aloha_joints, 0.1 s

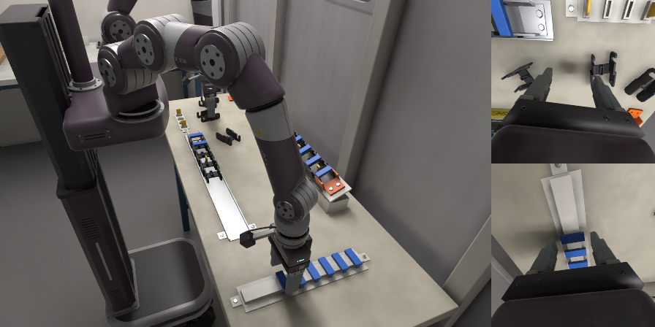R joints 59 62 12 80 0 26 -59, 293 -579 47, 0 0 -100, 0 100 0, 64. L joints 2 27 46 104 16 4 -28, 344 196 78, 0 -2 -100, 16 99 -2, 76. Torso joints 850. Base. Camera 50 -938 658, 30 75 -59, 93 -36 2
[0.043, 0.464, 0.801, 1.818, 0.276, 0.062, -0.480, 0.81, 1.032, 1.080, 0.204, 1.403, -0.005, 0.453, -1.023, 0.68, 0.850, 0.000, 0.000, 0.000]

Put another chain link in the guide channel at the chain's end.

[0.200, 0.687, 0.505, 1.938, 0.209, 0.006, -0.344, 0.81, 1.033, 1.081, 0.203, 1.402, -0.005, 0.453, -1.024, 0.68, 0.850, 0.000, 0.000, 0.000]
